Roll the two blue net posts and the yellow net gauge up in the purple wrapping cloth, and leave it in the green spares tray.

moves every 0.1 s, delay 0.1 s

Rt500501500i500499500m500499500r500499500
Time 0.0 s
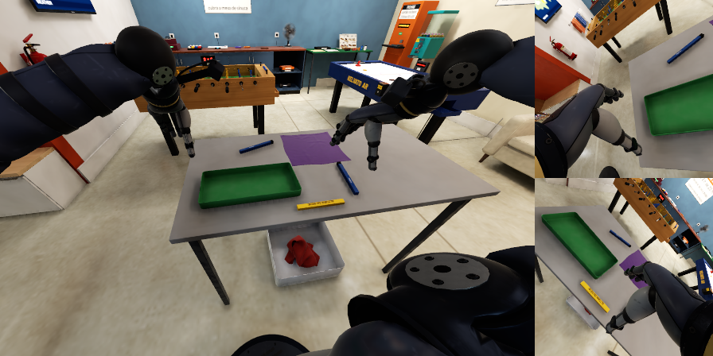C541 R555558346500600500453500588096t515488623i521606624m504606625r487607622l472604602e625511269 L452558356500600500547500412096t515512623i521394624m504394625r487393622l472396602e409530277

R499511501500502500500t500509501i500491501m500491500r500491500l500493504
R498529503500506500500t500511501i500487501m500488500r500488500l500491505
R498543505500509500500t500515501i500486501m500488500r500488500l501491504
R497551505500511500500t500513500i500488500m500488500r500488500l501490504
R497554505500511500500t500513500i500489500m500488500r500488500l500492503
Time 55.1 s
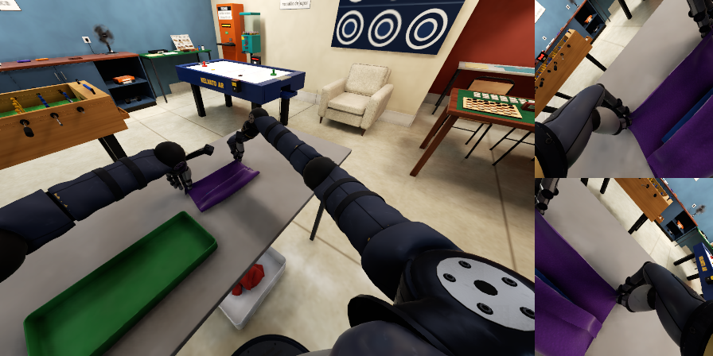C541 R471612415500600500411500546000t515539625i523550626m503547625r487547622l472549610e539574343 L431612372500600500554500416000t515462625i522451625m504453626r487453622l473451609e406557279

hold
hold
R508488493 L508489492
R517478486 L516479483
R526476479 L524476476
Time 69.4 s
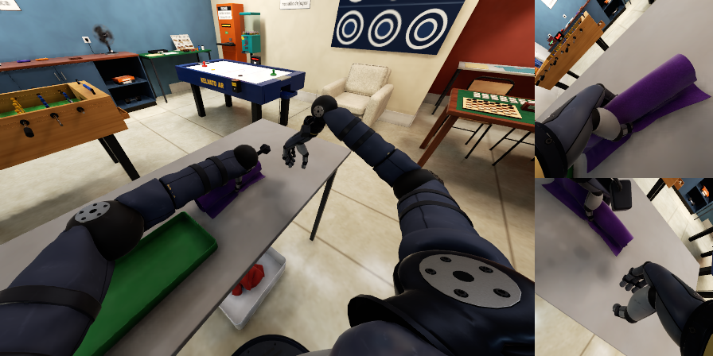C541 R531600388521597488416524549036t515521624i521572625m504572625r488573621l472575609e595574333 L471617375499600501574502432013t515471624i521443626m504443625r488433622l473433609e441561293

hold
hold
hold
hold
hold
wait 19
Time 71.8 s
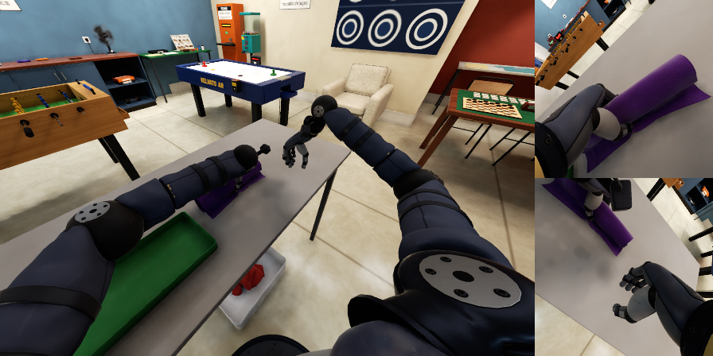C541 R531600388521597488416524549036t515521624i521572625m504572625r488573621l472575609e595574333 L471617375499600501574502432013t515471624i521443626m504443625r488433622l473433609e441561293

hold
hold
hold
hold
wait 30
L500498499
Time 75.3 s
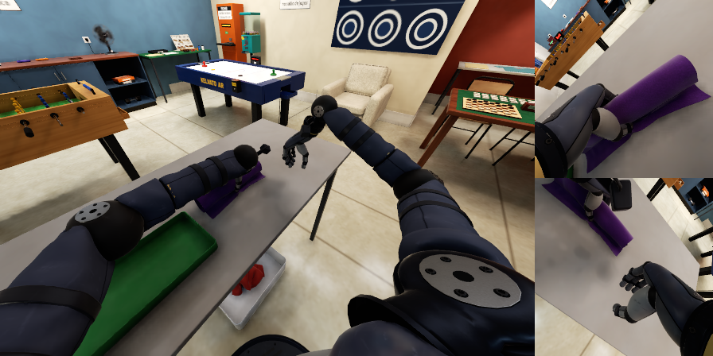C541 R531600388521597488416524549036t515521624i521572625m504572625r488573621l472575609e595574333 L471617375499600501574502432013t515471624i521443626m504443625r488433622l473433609e441561293

L500493499
L500486500t500499500m500501500
L500480500
L500475499
L500472499t501497500
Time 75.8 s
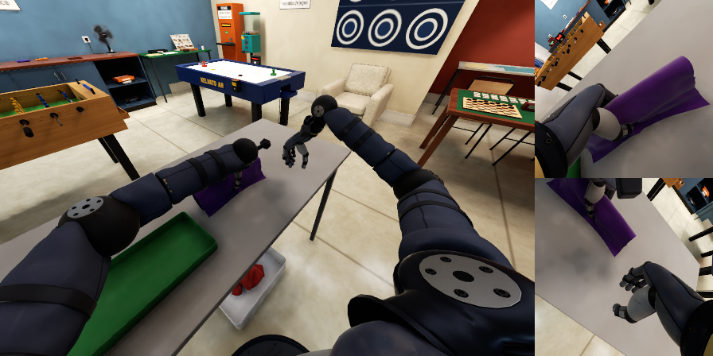C541 R531600388521597488416524549036t515521624i521572625m504572625r488573621l472575609e595574332 L471611375499600501574502432015t514473625i521443626m504443626r488433622l473433609e441559293

L499470499
L496470496i500502499
L489474485t500496499m500502499
L482480474m500502500
L474489466e456497488
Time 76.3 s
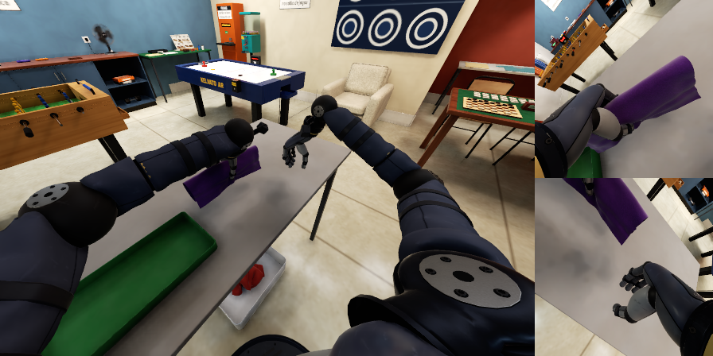C541 R531600388521597488416524549036t515521624i521572625m504572625r488573621l472575609e594574332 L468597370499600501574502432015t515473625i521444625m504443625r488433622l473433609e436550292

L471496461e453502484
L470500459
L471500458499499500500
L471500458
L471500459
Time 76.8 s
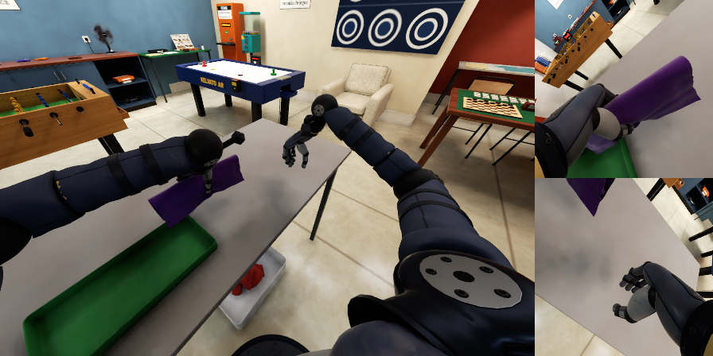C541 R531599388521597488416524549036t515521624i521572625m504572625r488573621l472575609e595574333 L454594349499600502574502433014t515473625i521444625m504444626r488433622l473433609e412549282

L471500459e464490472
L471501459e465488469
L471500459
L470500458
L470499459
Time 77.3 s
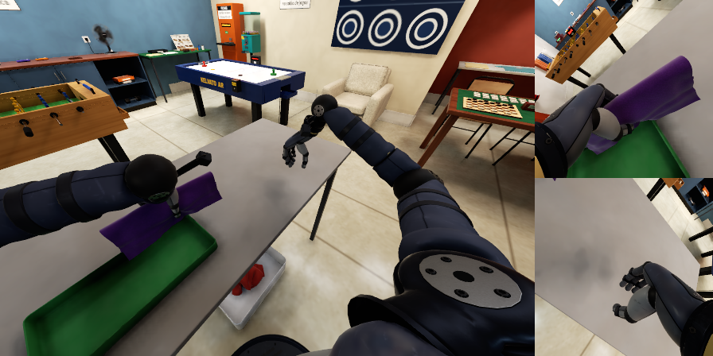C541 R531600388521597488416524549036t515521624i521572625m504572625r488573621l472575609e595574333 L439595327499600502574502433014t515473625i521444625m504444626r488433622l473433609e393546266

L471500459
L471500459
L472500461499499500500
L475499466
L480499472
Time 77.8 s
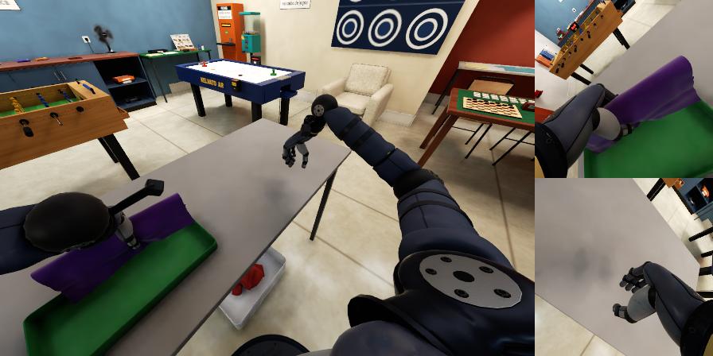C541 R531599388521597488416524549036t515521624i521572625m504572625r488573621l472575609e595574333 L424595306499600501575502434014t515473625i521444625m504444626r488433622l473433609e378547243

L489500484
L497500495
hold
hold
hold
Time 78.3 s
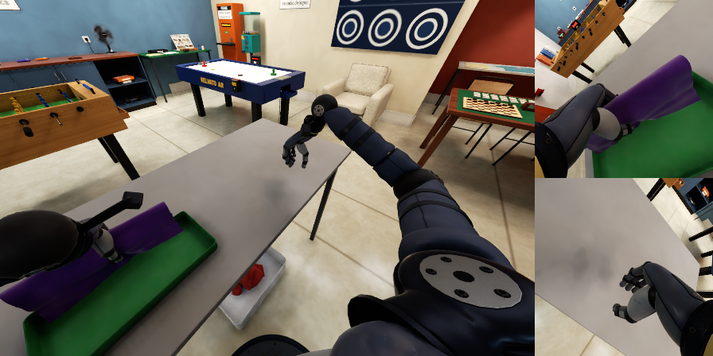C541 R531600388521597488416524549036t515521624i521572625m504572625r488573621l472575609e595574332 L420595300499600501575501434014t515473625i521444625m504444626r488433622l473433609e375547233

hold
hold
hold
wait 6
L501509499
L501519498
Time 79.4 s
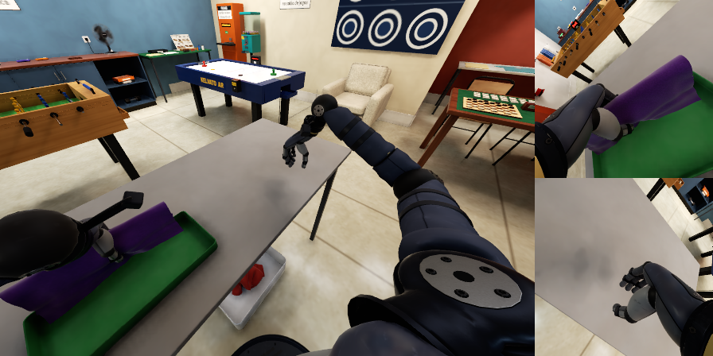C541 R531599388521597488416524549036t515521624i521572625m504572625r488573621l472575609e595574333 L420595300499600501575501434014t515473625i521444625m504444626r488433622l473433609e375547234

L502523497
L504522496501500500500
L507519494
L510516493
L511514492
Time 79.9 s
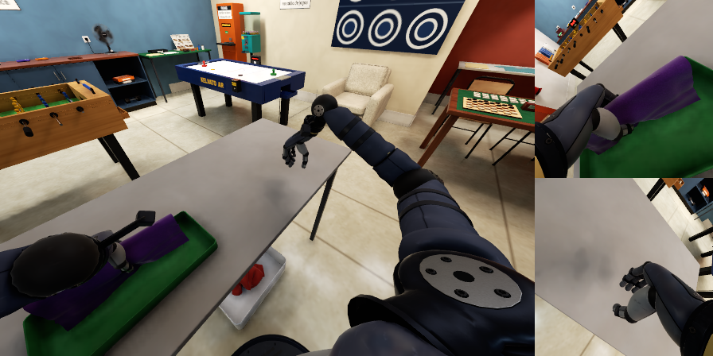C541 R531599388521597488416524549036t515521624i521572625m504572625r488573621l472575609e595574333 L422606298499600501575502434014t515473625i521444625m504444626r488433622l473433609e375553234

L511513491
L511512490
L511509491
L511508491
L510507491
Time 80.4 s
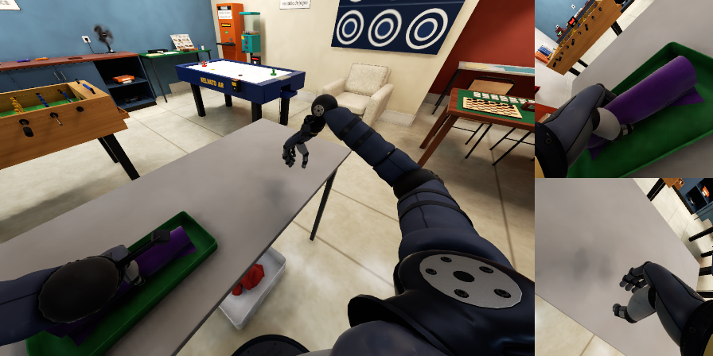C541 R531599388521597488416524549036t515521624i521572625m504572625r488573621l472575609e595574333 L428613294499600501575502434014t515473625i521444625m504444626r488433622l473433609e376558238

L506504494
hold
hold
hold
hold
L500500500t500499500i500499501m500498500r500497500l500497501
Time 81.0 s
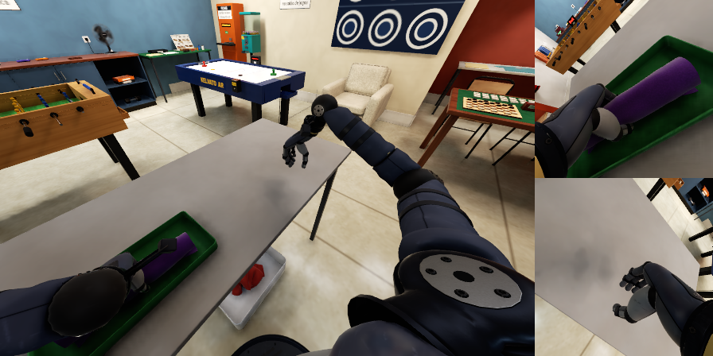C541 R531599388521597488416524549036t515521624i521572625m504572625r488573621l472575609e595574333 L430615291499600501575502434014t515473625i521444625m504444626r488433622l473433609e377560240

Lt500510500i500484502m500484501r499488501l499489502
Lt500522500i500474501m500468500r500478501l499480500
L500499500t500525499i500471499m500467499l499480498
Li500477498m500473497r500485499l501487497
Lm500489498
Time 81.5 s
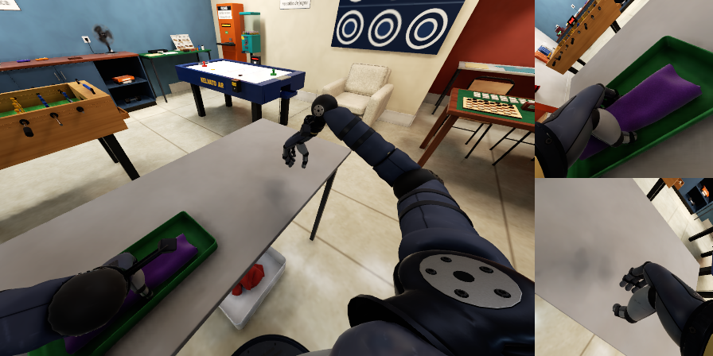C541 R531599388521597488416524549036t515521624i521572625m504572625r488573621l472575609e595574333 L430615292499600501575502434066t515494625i521416626m504412626r488412623l472411609e377560240

Lm500497500l501497499
L500500500m500501501
Ll500499500
Lm500501500l500498500
L499500500
L499500501
hold
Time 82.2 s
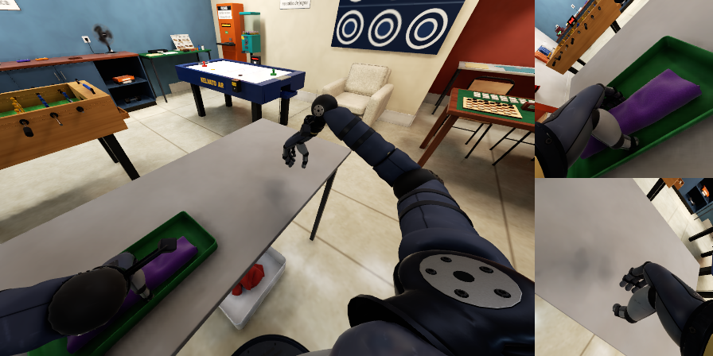C541 R531600388521597488416524549036t515521624i521572625m504572625r488573621l472575609e595574333 L430615292499600501575502434078t514500624i521407625m504406625r487406622l473406607e377560240

hold
L499500500
hold
L499500501
hold
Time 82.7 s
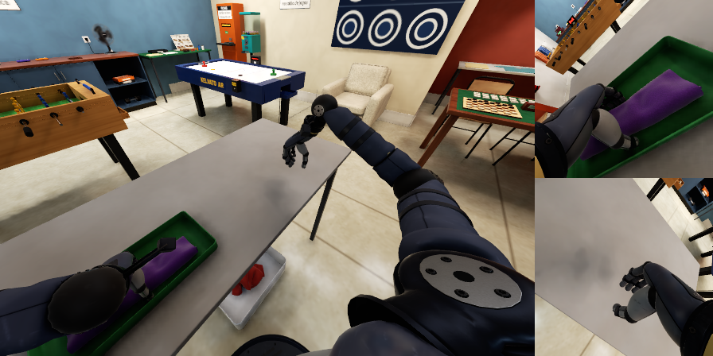C541 R531599388521597488416524549036t515521624i521572625m504572625r488573621l472575609e595574333 L430615292499600501575502434078t514500624i521407625m504407625r487406622l473407608e377559240

hold
L499500500
hold
L499500500
L499500501
hold
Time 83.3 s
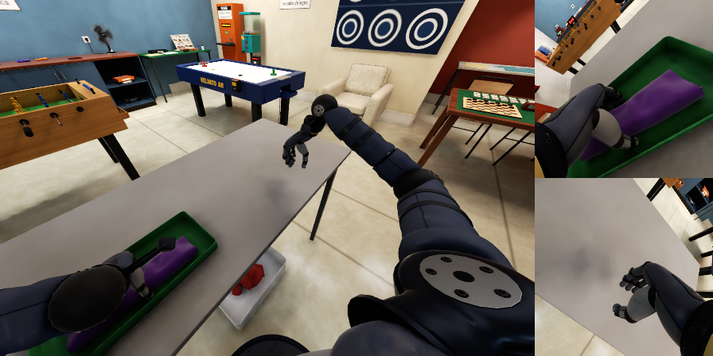C541 R531599388521597488416524549036t515521624i521572625m504572625r488573621l472575609e595574333 L429615292499600501575502434078t514500624i521407625m504407625r487406622l473407608e377559239

hold
hold
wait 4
L500490500
L500479500
L500471500
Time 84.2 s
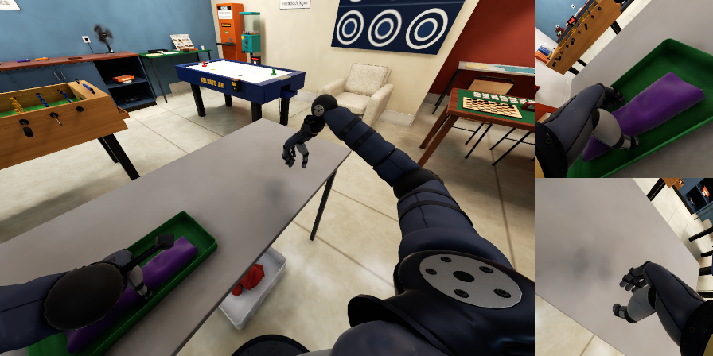C541 R531599388521597488416524549036t515521624i521572625m504572625r488573621l472575609e595574333 L429612293499600501575502434078t514500624i521407625m504407625r487406622l473407608e377559239

Re500500500 L498468499e499472498
L492464496e495465486
L484462493e494470474
L476465489
L470470486
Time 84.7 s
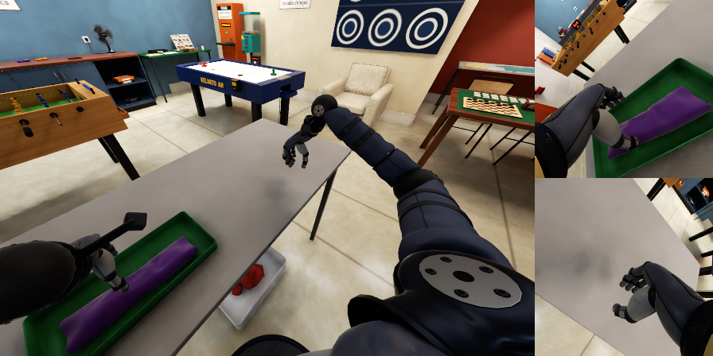C541 R531600388521597488416524549036t515521624i521572625m504572625r488573621l472575609e595574333 L424594291499600502575502434078t514500624i521407625m504407625r487406622l473407608e375545233

L473476487
L479481491
L489489496
L496497499
hold
